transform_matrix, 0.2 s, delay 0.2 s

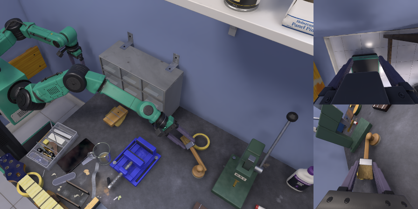R 334 -827 807, 18 -80 -57, -51 42 -75, 41. L 435 -44 724, 0 0 -100, 0 -100 0, 80. Camera -156 -1008 1704, 51 35 -79, 58 -81 1
right matrix: -0.839 -0.514 0.179 0.334 -0.429 0.422 -0.799 -0.827 0.335 -0.747 -0.574 0.807; gripper: 0.041
left matrix: 1.000 0.000 -0.002 0.435 0.000 -1.000 0.002 -0.044 -0.002 -0.002 -1.000 0.724; gripper: 0.080

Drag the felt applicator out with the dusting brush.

right matrix: -0.844 -0.509 0.169 0.330 -0.418 0.429 -0.801 -0.824 0.335 -0.746 -0.575 0.807; gripper: 0.031
left matrix: 1.000 0.000 -0.001 0.434 0.000 -1.000 0.001 -0.043 -0.001 -0.001 -1.000 0.724
